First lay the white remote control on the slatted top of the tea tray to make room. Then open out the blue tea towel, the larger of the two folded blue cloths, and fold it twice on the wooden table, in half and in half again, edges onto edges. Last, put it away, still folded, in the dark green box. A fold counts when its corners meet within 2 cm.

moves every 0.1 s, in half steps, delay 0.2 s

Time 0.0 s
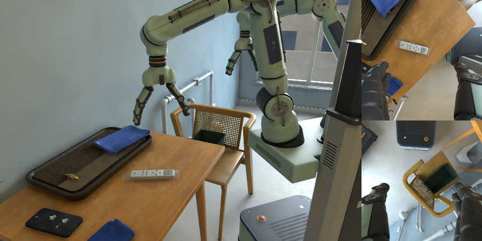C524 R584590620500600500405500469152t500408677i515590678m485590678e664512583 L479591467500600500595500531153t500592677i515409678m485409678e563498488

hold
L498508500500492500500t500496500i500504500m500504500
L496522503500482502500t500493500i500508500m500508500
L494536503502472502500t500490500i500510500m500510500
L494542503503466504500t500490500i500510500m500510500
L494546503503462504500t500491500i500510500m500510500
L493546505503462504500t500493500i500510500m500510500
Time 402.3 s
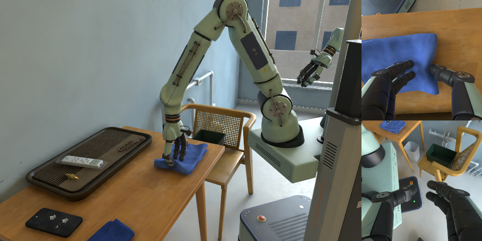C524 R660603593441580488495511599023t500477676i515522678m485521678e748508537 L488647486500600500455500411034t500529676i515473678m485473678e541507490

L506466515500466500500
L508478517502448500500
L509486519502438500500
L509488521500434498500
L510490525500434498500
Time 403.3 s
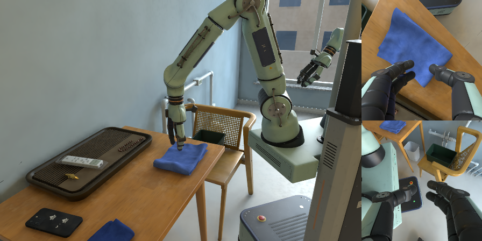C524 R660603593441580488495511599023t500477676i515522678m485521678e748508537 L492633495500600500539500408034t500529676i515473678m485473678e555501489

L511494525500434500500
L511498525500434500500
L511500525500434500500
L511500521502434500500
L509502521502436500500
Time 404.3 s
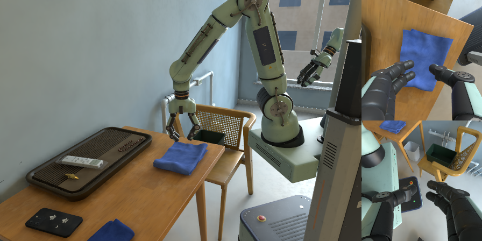C524 R660603593441580488495511599023t500477676i515522678m485521678e748508537 L497632506499600500600501496034t500529676i515473678m485473678e558499491

L509508519500434500500
L511508521500434500500
L511510521500434500500
L509510519500436500500
L509508519502440500500
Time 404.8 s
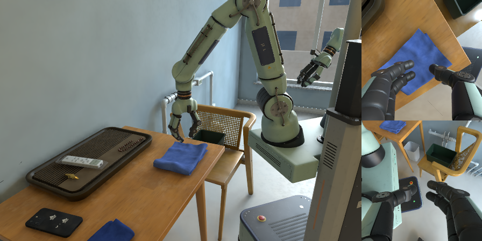C524 R660603593441580488495511599023t500477676i515522678m485521678e748508537 L500635512500600500582500557034t500529676i515473678m485473678e557500492

L508506517502446500500
L506504511500460500500
L503504508500474500500
L503502504500488500500
hold
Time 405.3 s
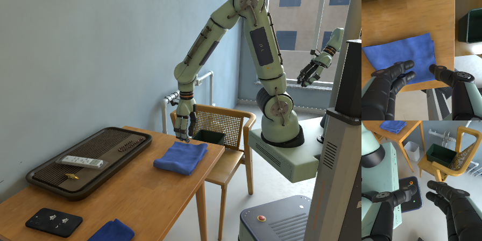C524 R660603593441580488495511599023t500477676i515522678m485521678e748508537 L502636516500600500550500586034t500529676i515473678m485473678e556500492

hold
hold
L501518504500498500500m500501500
L503538510500496500500t500497499i500503499m500503499
L505548509500494500500t500499500i500501500m500501500
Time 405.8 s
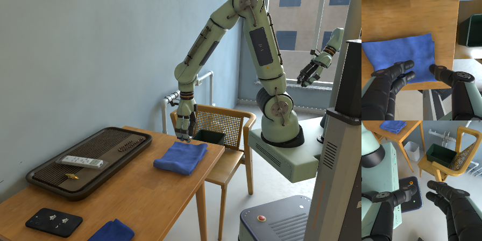C524 R660603593441580488495511599023t500477676i515522678m485521678e748508537 L502638517500600500545500589034t500529676i515473678m485473678e555500493

L503546508t500499500i500501500m500501500
L503540504500498500500t500496499i500503499m500504499
L502534502t500500501i500501500m500501500
L500520502i500500501m500499500
Li500499501
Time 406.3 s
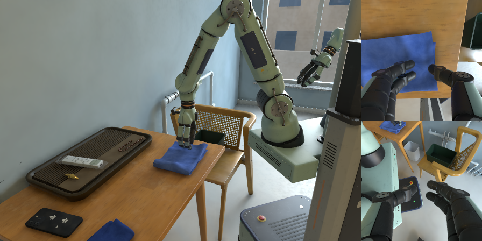C524 R660603593441580488495511599023t500477676i515522678m485521678e748508537 L503648518500600500543500591028t500526676i515475677m485476677e546504493

L500500500
hold
hold
L500502500
L500506500
L500512500
